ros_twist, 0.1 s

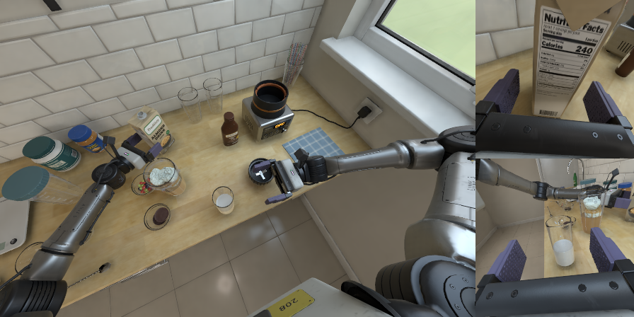R 322 -155 165, 10 99 6, 99 -10 0, 94. L 674 161 89, 64 -76 -14, -77 -64 0, 94. Camera 218 -26 618, 42 -18 -89, -40 -91 0

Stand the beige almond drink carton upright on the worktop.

right_twist: {linear: {x: 0.000, y: 0.000, z: 0.000}, angular: {x: 0.00, y: 0.00, z: 0.00}}
right_gripper: {position: 0.094}
left_twist: {linear: {x: -0.073, y: 0.089, z: 0.043}, angular: {x: 0.00, y: 0.00, z: 0.00}}
left_gripper: {position: 0.094}
